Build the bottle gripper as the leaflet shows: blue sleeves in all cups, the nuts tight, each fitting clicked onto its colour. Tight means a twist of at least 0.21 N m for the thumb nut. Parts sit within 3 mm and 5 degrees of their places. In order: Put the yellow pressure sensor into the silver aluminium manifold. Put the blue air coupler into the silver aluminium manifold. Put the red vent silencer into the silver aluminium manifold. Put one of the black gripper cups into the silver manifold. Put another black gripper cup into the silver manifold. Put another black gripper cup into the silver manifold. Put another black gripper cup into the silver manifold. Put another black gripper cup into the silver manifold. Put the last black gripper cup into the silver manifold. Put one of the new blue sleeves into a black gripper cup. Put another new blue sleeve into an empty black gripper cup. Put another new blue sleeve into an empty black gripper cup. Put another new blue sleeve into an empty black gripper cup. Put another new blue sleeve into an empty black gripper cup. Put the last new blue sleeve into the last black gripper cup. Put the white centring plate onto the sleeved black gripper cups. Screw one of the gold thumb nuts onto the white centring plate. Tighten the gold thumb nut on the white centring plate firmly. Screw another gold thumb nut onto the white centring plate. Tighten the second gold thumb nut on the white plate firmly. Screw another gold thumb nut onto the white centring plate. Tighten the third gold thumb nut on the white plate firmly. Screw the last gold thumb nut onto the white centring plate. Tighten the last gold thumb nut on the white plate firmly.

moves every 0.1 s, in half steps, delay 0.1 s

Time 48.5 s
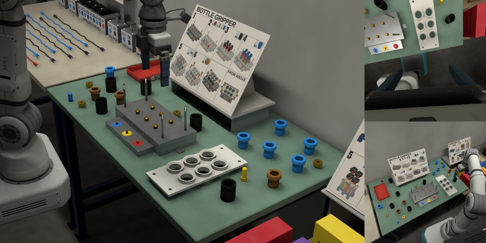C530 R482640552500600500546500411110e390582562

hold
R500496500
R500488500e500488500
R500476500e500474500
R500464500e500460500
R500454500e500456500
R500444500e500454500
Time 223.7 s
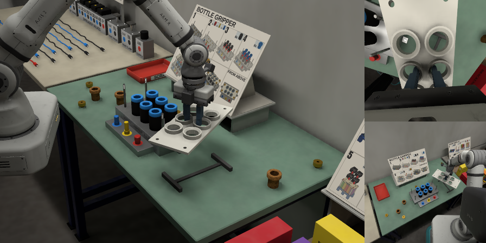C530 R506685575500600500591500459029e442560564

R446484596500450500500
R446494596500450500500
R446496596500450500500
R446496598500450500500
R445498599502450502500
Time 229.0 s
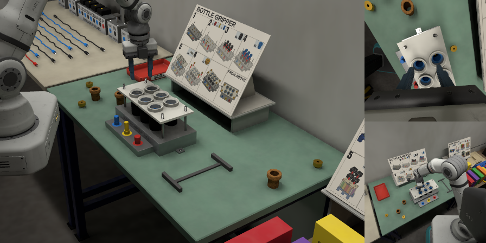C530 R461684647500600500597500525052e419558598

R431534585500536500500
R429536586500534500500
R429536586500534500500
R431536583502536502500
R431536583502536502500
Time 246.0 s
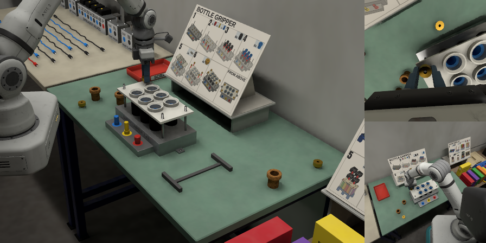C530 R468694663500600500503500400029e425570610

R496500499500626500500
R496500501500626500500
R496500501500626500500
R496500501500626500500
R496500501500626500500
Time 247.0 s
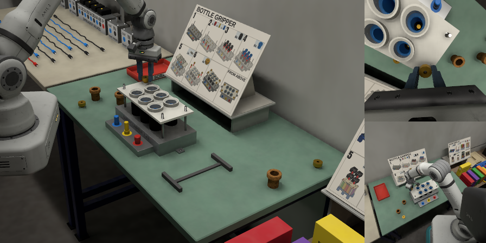C530 R467694663500600500408500540029e425570610

hold
hold
R498500500500500500514
R498500500500500500509
hold
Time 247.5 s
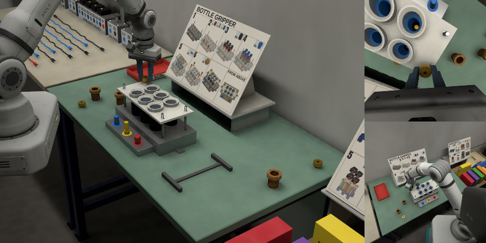C530 R467694663500600500409500540033e425570610

hold
R500500500500472500500
R500500500500426500500
R500500500500390500500
R500500500500376500500
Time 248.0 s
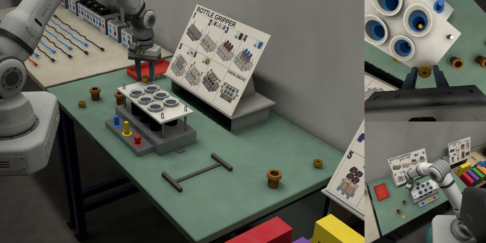C530 R467694663500600500400500509038e425570611

R500500500500374500500
R500500500500374500500
R500498500500374500500
R500498500500374500500
R500500500500374500500
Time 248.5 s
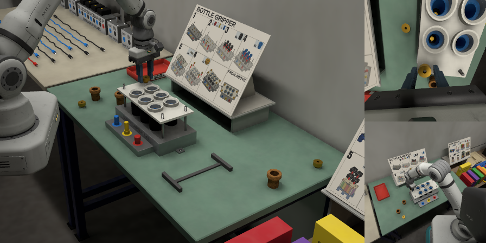C530 R467694663500600500447500415038e425570610

R500500500500374500500
R500500500500374500500
R500500500500372500500
R500500500500372500500
R500500500500374500500
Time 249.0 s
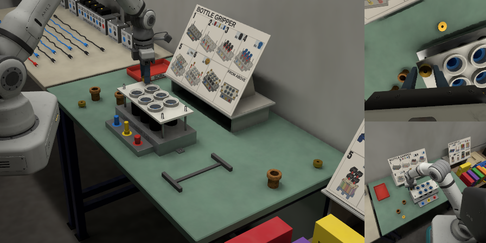C530 R467694663500600500553500415038e425570610

R500500500500374500500
R500500498500374500500
R500500500500374500500
R500500500500374498500
R500500500500374498500
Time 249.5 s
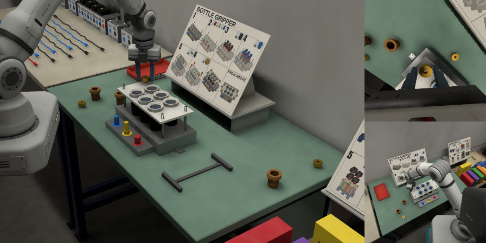C530 R467694663500600500600500509038e425570610

R500500500500374500500
R500498500500374500500
R500500500500374500500
R500500500500374500500
R500500500500374500500
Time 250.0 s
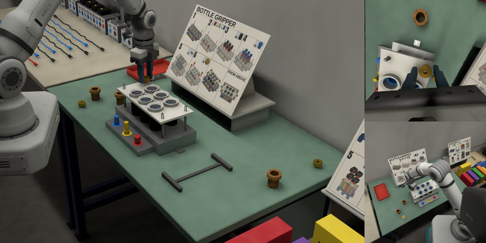C530 R467694663500600500537500593038e426570611

R500500500500374500500
R500500498502372500500
R500500500502400500463
R500500500500448500500
R500498500500484500500
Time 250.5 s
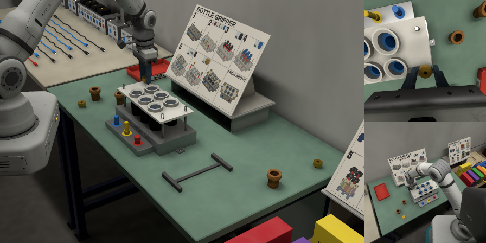C530 R467694663500600500443500582037e426570611

hold
hold
hold
R498498500500528500500
R498500500500574500500
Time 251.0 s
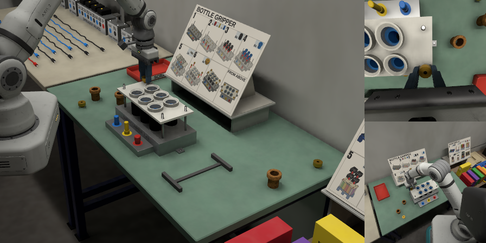C530 R467694663500600500446500584029e426570611

R498500500500610500500
R500500500500624500500
R500500500500626500500
R500500500500626500500
R500500498500626500500
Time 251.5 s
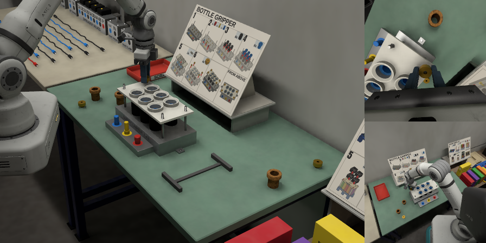C530 R467694663500600500544500590029e426570611

R500500498500628500500
R500500498500628500500
R498500498500626500500
R498500498500626500500
R498500498500626500500
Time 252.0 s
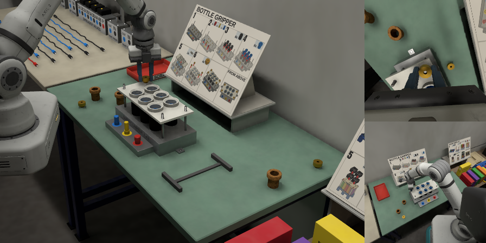C530 R467694663500600500600500500029e425570611

R498500498500626502500
R498500498500626502500
R498500498500628502500
R498500498500628502500
R498500498500626502500
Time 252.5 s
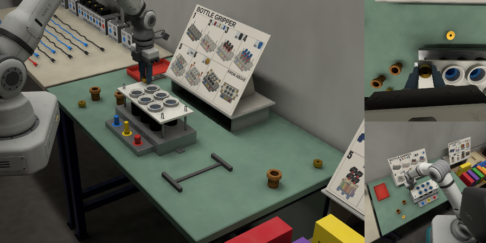C530 R468694663500600500545500410029e426570611

R498500498500626502500
R498500498500626502500
R498500498500626502500
R498500500500626500500
R498500500500628500500
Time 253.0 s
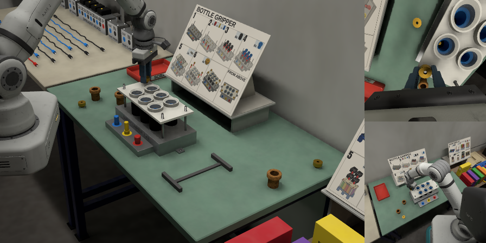C530 R468695663500600500440500420029e426571611

R498500500500628500500
R498500500500626500500
R498500500500626500500
R498500500500626500500
R498500500500600500500
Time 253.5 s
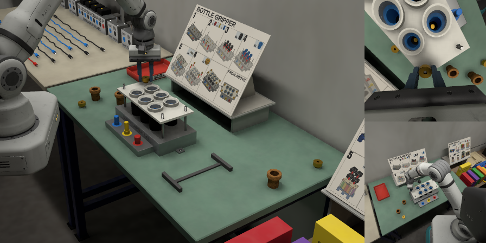C530 R467695663500600500402500518029e426571611

R498500500500554500500
hold
hold
hold
R498500500500498500514
R498500500500498500509
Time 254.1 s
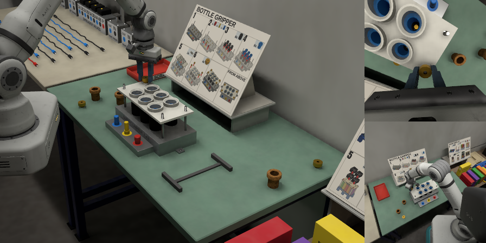C530 R467695663500600500409500540029e426571611

hold
hold
R500498500500474500500
R500498500500428500500
R500498500502390500500
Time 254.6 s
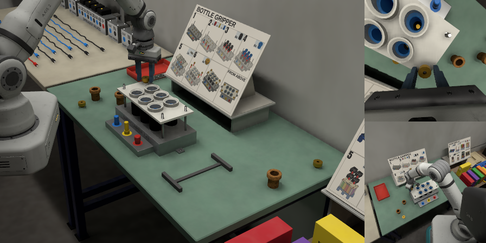C530 R467694663500600500402500520038e425571611

R500500500502374500500
R502500500500374500500
R500500500500374500500
R500500500500374500500
R500498498500374500500
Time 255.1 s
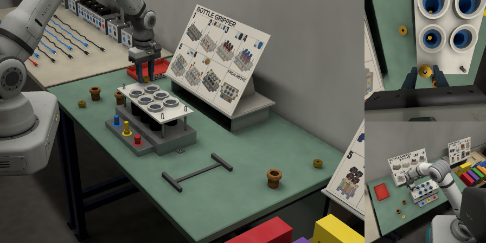C530 R467695663500600500438500422038e426570611

R500498500500374500500
R500498500500374500500
R500500500500372500500
R500500500500372500500
R500500500500374500500
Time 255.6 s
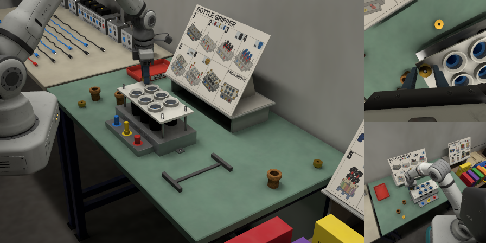C530 R467694663500600500543500410038e426570611

R500500500500374500500
R500500500500374500500
R500498500500374500500
R500498500500374500500
R500500500502374500500
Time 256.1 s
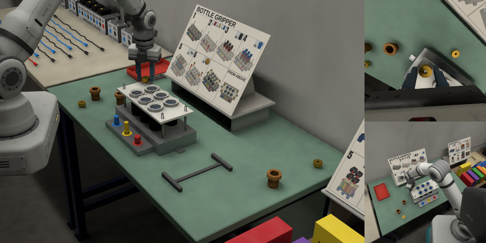C530 R467694663500600500600500498038e426570611

R500500500502374500500
R500500498500374500500
R500498500500374498500
R498500500500374498500
R498498500500374500500
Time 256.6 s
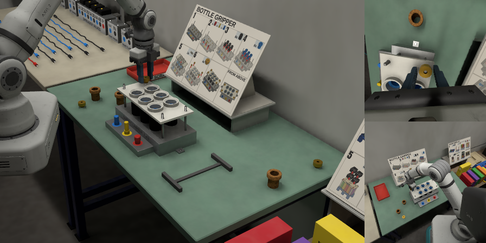C530 R467694663500600500547500588038e425570611

R500498500500374500500
R502500500500374500500
R500500500500374500500
R500500500500400500463
R500498500502446500500
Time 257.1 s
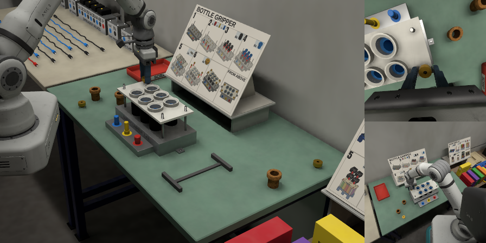C530 R467694663500600500447500585038e425570611

hold
hold
hold
hold
R498500500500526500500
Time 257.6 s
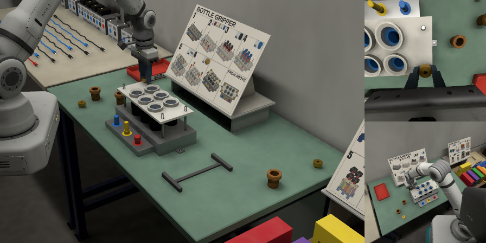C530 R467694663500600500441500581029e425570610

R498500500500574500500
R498500500500612500500
R500500500500624502500
R500500500500626502500
R500500500500626502500
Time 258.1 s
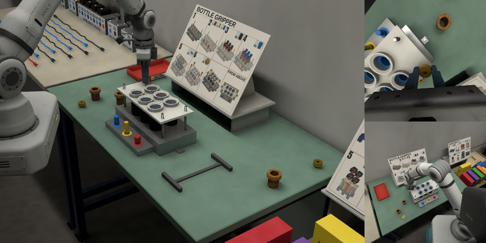C530 R467694663500600500524500597029e425570611

R500500498500626500500
R500500498500626500500
R500500498500628500500
R500500498500628502500
R498500498500626502500
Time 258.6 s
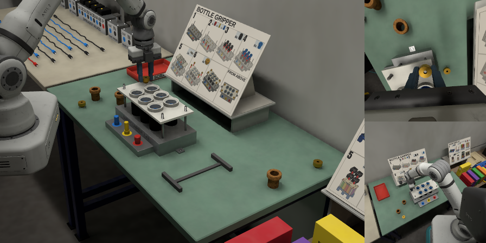C530 R467694663500600500598500522029e425570611

R498500498500626502500
R498500498500626502500
R498500498500626502500
R498500498500626502500
R498500498500626502500
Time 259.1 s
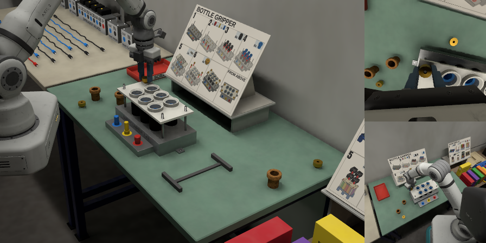C530 R468694663501600500564500423029e425570611

R498500498500628502500
R498500498500628502500
R496500499500626502500
R496500499500626502500
R496500501500626502500
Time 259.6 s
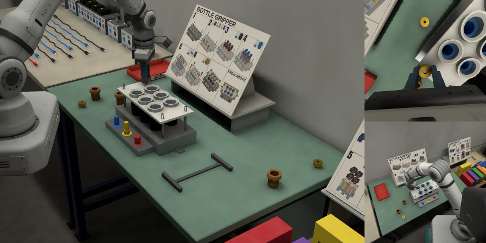C530 R468694663500600500459500409029e425570611

R496500501500626500500
R496500501500626500500
R498500500502626500500
R498500500502626500500
R498500500500628500500
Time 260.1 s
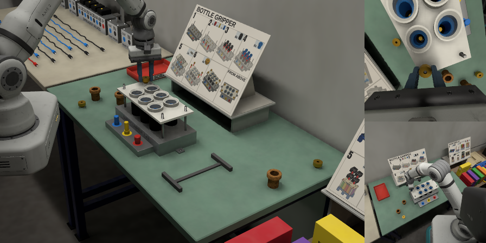C530 R467694663500600500400500495029e426570611

R498500500500600500500
R498500500500554500500
hold
hold
hold
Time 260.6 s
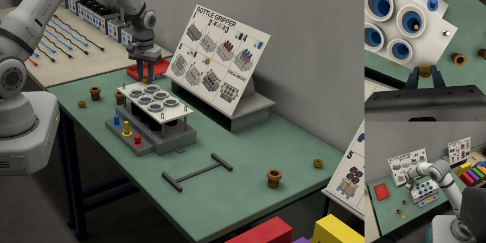C530 R467694663500600500409500541029e426570611

R498500500500500500515
R498500500500500500509
hold
hold
R500500500500472500500
R500500500500426500500
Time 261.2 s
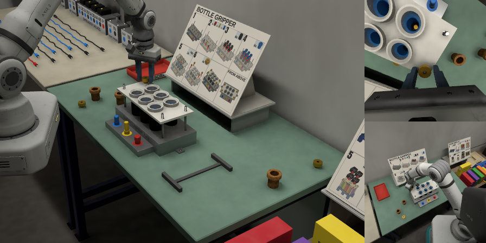C530 R467695663500600500408500540038e425570611

R500500500500390500500
R500500500500378500500
R500500500500376500500
R500500500500376500500
R500500500500376500500
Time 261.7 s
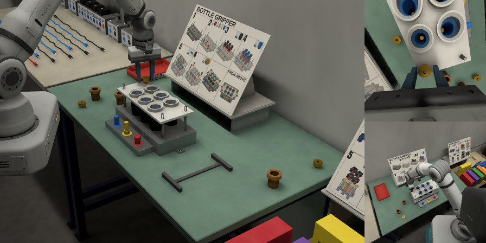C530 R467695663500600500415500447038e425571611

R500500500500376500500
R500500500500376500500
R500498500500376500500
R500498498500376500500
R500500498500376500500
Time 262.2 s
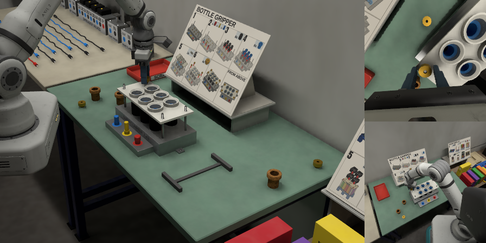C530 R467695663500600500507500400038e425570611

R500500500500400500463
R500500500500448500500
R500500500500484500500
hold
hold
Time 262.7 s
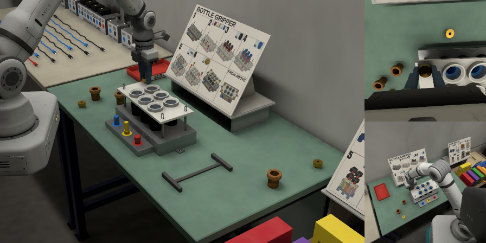C530 R467695663500600500560500420029e426570611

hold
R500500500500526500500
R500500500500570500500
R500500500500606500500
R500500500500620502500
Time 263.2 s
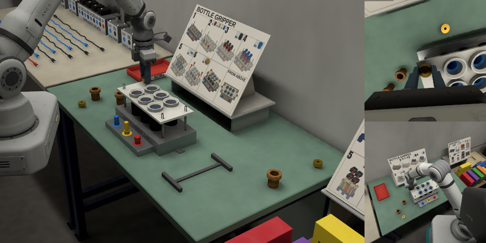C530 R467695663500600500522500403029e425570611

R500500500500620502500
R500500500500620502500
R500500500500620500500
R500500498500620500500
R500500498500620500500
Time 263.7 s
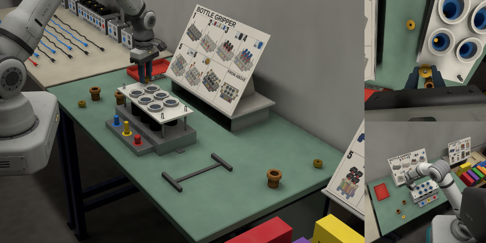C530 R467695663500600500426500432029e426571611

R500500498500620500500
R500500498500622502500
R500500498500622502500
R498500498500596500500
R498500498500550500500
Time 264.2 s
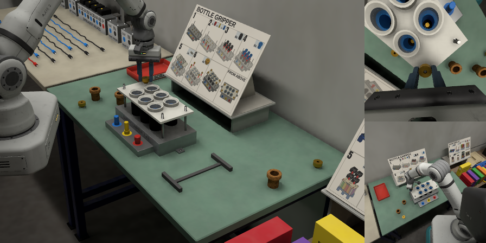C530 R468695663500600500403500526029e426571611

hold
hold
R498500498500500500516
hold
hold
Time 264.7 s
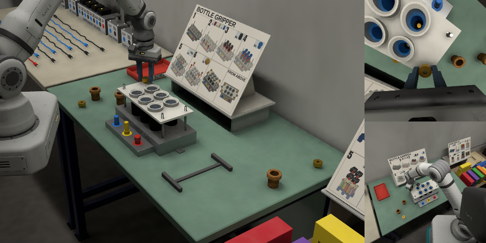C530 R467695663500600500406500533040e426571611

hold
hold
hold
R500476498
R496454501500492500500
R474448512500462500500
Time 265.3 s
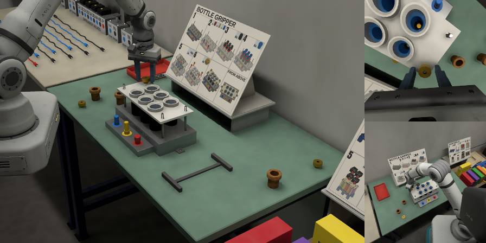C530 R467692663500600500405500532045e424568609

R449466526500430500508
R430494536500412500500
R425518540498406500500
R423534538498406500500
R422540536500406500500
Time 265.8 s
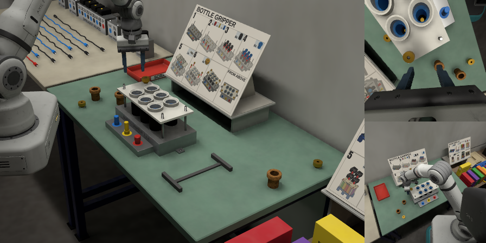C530 R453689670500600500405500468053e416567613

R420542528500408502500
R419540523500408502500
R417540515500408500500
R416542509500406500500
R414542501500406500500
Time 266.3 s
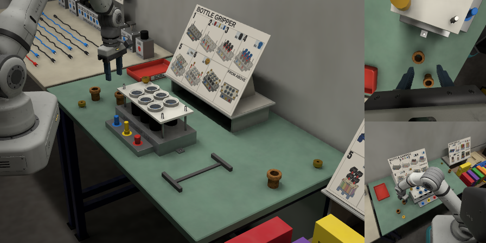C530 R432699676501600500459500409053e407570621

R415540497500406502500
R416542492500408502500
R420546492500408502500
R426554492500408500500
R437558494500412500500
